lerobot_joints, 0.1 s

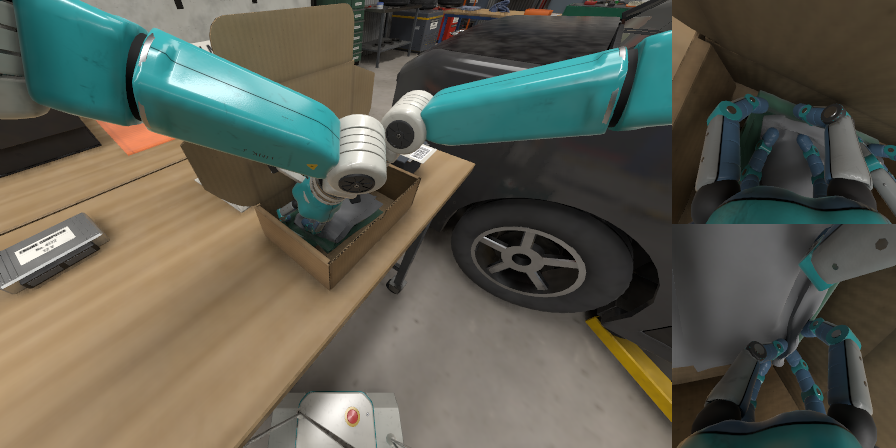R joints 59 18 -79 59 62 -33 31, 564 -16 829, 38 43 -82, 77 35 54, 0, tips 0 -4 123, 32 0 124, 0 10 123, -31 0 123. L joints 67 4 -95 64 -135 87 114, 470 66 831, 38 42 -82, 77 34 54, 27, tips 0 23 123, 31 0 123, 0 -17 122, -31 0 123. Torso joints 556. Base. Head 0 48. Camera 155 0 1148, 67 0 -74, 0 -100 0
{"right_j1.pos": 58.8, "right_j2.pos": 18.3, "right_j3.pos": -79.4, "right_j4.pos": 58.7, "right_j5.pos": 61.6, "right_j6.pos": -33.0, "right_j7.pos": 30.7, "right_grip.pos": 0, "right_thumb_x.pos": 0.0, "right_thumb_y.pos": -3.8, "right_thumb_z.pos": 123.1, "right_index_x.pos": 31.7, "right_index_y.pos": 0.0, "right_index_z.pos": 123.5, "right_middle_x.pos": 0.0, "right_middle_y.pos": 10.0, "right_middle_z.pos": 123.1, "right_ring_x.pos": -31.4, "right_ring_y.pos": 0.0, "right_ring_z.pos": 123.3, "left_j1.pos": 67.1, "left_j2.pos": 4.1, "left_j3.pos": -95.4, "left_j4.pos": 64.1, "left_j5.pos": -134.5, "left_j6.pos": 86.7, "left_j7.pos": 114.2, "left_grip.pos": 21, "left_thumb_x.pos": 0.0, "left_thumb_y.pos": 22.7, "left_thumb_z.pos": 123.0, "left_index_x.pos": 31.4, "left_index_y.pos": 0.0, "left_index_z.pos": 123.3, "left_middle_x.pos": 0.0, "left_middle_y.pos": -17.4, "left_middle_z.pos": 121.8, "left_ring_x.pos": -31.1, "left_ring_y.pos": 0.0, "left_ring_z.pos": 123.2, "t1.pos": 556.2, "forward.pos": 0.0, "left.pos": 0.0, "turn_left.pos": 0.0, "pan.pos": -0.1, "tilt.pos": 48.0}

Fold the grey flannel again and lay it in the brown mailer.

{"right_j1.pos": 58.8, "right_j2.pos": 18.2, "right_j3.pos": -79.4, "right_j4.pos": 58.7, "right_j5.pos": 61.6, "right_j6.pos": -33.0, "right_j7.pos": 30.6, "right_grip.pos": 0, "right_thumb_x.pos": 0.0, "right_thumb_y.pos": -0.8, "right_thumb_z.pos": 120.1, "right_index_x.pos": 31.7, "right_index_y.pos": 0.0, "right_index_z.pos": 123.5, "right_middle_x.pos": 0.0, "right_middle_y.pos": 4.5, "right_middle_z.pos": 119.1, "right_ring_x.pos": -32.0, "right_ring_y.pos": 0.0, "right_ring_z.pos": 123.9, "left_j1.pos": 67.0, "left_j2.pos": 4.1, "left_j3.pos": -95.4, "left_j4.pos": 64.0, "left_j5.pos": -134.5, "left_j6.pos": 86.7, "left_j7.pos": 114.2, "left_grip.pos": 25, "left_thumb_x.pos": 0.0, "left_thumb_y.pos": 22.0, "left_thumb_z.pos": 122.8, "left_index_x.pos": 31.3, "left_index_y.pos": 0.0, "left_index_z.pos": 123.3, "left_middle_x.pos": 0.0, "left_middle_y.pos": -22.1, "left_middle_z.pos": 122.7, "left_ring_x.pos": -31.8, "left_ring_y.pos": 0.0, "left_ring_z.pos": 123.8, "t1.pos": 556.2, "forward.pos": -0.1, "left.pos": 0.0, "turn_left.pos": 0.0, "pan.pos": -0.1, "tilt.pos": 48.0}
